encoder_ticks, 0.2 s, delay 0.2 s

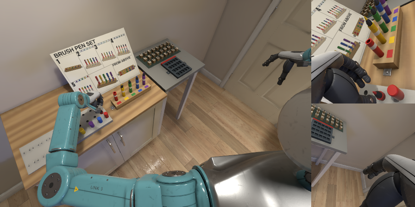R joints 70 49 -26 116 59 -110 39, 483 -296 302, 0 0 -100, 100 0 0, 96, tips 15 -12 123, 21 106 124, 4 106 125. L joints 25 71 -14 83 80 -58 -15, 495 523 85, 0 0 -100, -98 18 0, 25, tips 15 -27 124, 24 -66 126, 7 -67 125. Torso joints 340. Base. Camera 53 309 742, 56 -11 -82, -10 -99 6
2840,2611,1749,3370,2725,794,2496,96,15,-12,123,21,106,124,4,106,125,2333,2850,1884,2995,2957,1393,1883,25,15,-27,124,24,-66,126,7,-67,125,340,0,0,2048

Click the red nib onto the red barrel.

2840,2610,1748,3370,2724,794,2495,96,15,-12,123,21,106,124,4,106,125,2327,2840,1880,2988,2950,1407,1877,25,15,-27,124,24,-66,126,7,-67,125,340,0,0,2048
